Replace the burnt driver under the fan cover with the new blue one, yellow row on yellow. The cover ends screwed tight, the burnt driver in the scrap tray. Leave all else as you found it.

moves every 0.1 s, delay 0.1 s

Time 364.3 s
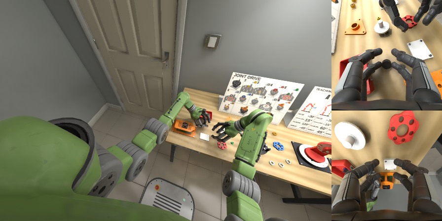C552 R576662325457589515466500406031t519476647i518524646m482523646r482477647e565627252 L568670349568565465443516419017t518516646i518483647m482481647r482519647e485615306

Lt500495500i500505500m500500499
Lt500495500i500505500
Lt500495500i500505500
Lt500495500i500505500
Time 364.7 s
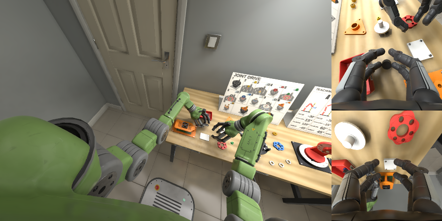C552 R576662325457589515466500406031t519476647i518524646m482523646r482477647e565627252 L568670349568565465443516419005t518510646i518489647m482480647r482520646e485615306

Lt500495500i500505500r500500501
Lt500498499i500504498m500505499r500496499
Lt500490494i500517491m500519493r500481493
Lt500479487i500531479m500533483r500467483
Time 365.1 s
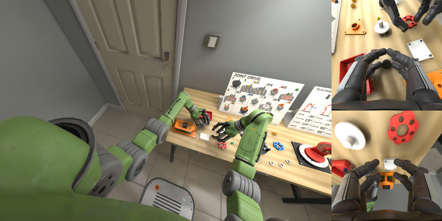C552 R576662325457589515466500406031t519476647i518524646m482523646r482477647e565627252 L568670349568565465443516419000t518506646i518493646m482482646r482519647e485615306

Lt500472481i500539470m500542473r500458473
hold
Lt500474482r500459474
hold
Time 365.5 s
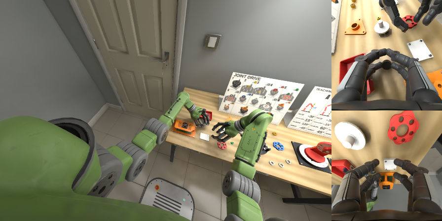C552 R576662325457589515466500406031t519476647i518524646m482523646r482477647e565627252 L568670349568565465443516419000t518504645i518495645m482483645r482517645e485615306

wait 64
L498496499
L496492498
L494486497
L493483496500499501500
L492485497498494503500
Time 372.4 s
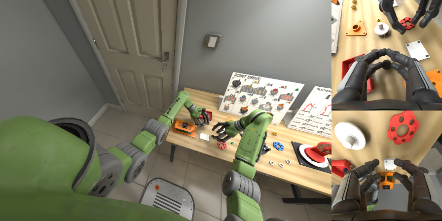C552 R576662325457589515466500406031t519476647i518524646m482523646r482477647e565627252 L567667349568565465443516419000t518504645i518495645m482483645r482517645e484615305

L493489497496487506500
L494492497495484508500
L494492496495484508500
L494493496496484508500
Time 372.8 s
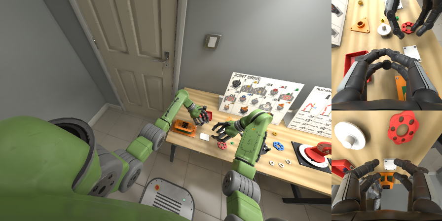C552 R576662325457589515466500406031t519476647i518524646m482523646r482477647e565627252 L564662348567569473456508410000t518504645i518495645m482483645r482517645e481617299

L494493497496483509500e496505486
L494494497496483509500
L494494496495484508500
L493495496495484508500
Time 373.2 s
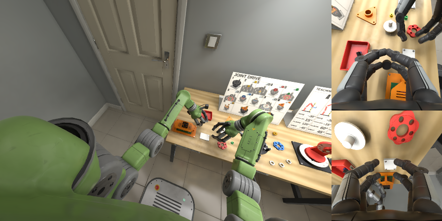C552 R576662325457589515466500406031t519476647i518524646m482523646r482477647e565627252 L561659347563576486480498402000t518504645i518495645m482483645r482517645e479618293

L492496497496483509500
L493497497496483509500
L494498497496484508500
L494498497495484508500
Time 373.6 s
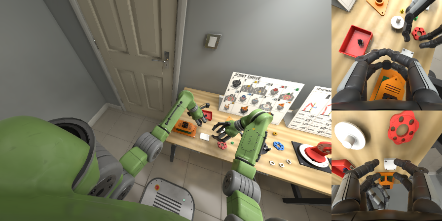C552 R576662325457589515466500406031t519476647i518524646m482523646r482477647e565627252 L558657346556583495506491401000t518504645i518495645m482483645r482517645e478617288

L494498497495484508500
L494498496496483509500
L494498496496483509500
L494499496496484509500
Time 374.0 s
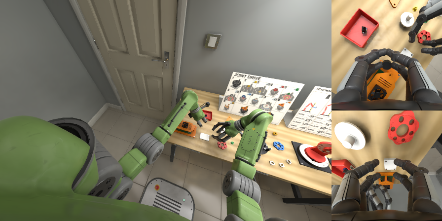C552 R576662325457589515466500406031t519476647i518524646m482523646r482477647e565627252 L556657346545589502531487406000t518504645i518495645m482483645r482517645e479614286

L494500496496484508500
L494500497496483508500
L494499497495483508500
L494500497495484509500
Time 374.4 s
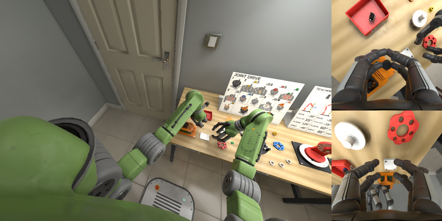C552 R576662326457589515466500406031t519476647i518524646m482523646r482477647e565627252 L553657345533594506555486418000t518504645i518495645m482483645r482517645e481611285

L494500497496484509500
L494501497496483509500
L493501498496483508500
L493500499496484508500
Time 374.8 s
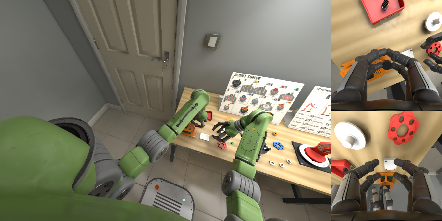C552 R576662325457589515466500406031t519476647i518524646m482523646r482477647e565627252 L550658344518598506576490435000t518504645i518495645m482483645r482517645e484607286

L494501498495484508500e511491508
L494501497495483509500
L495501497496484508500
L496500498498491505500
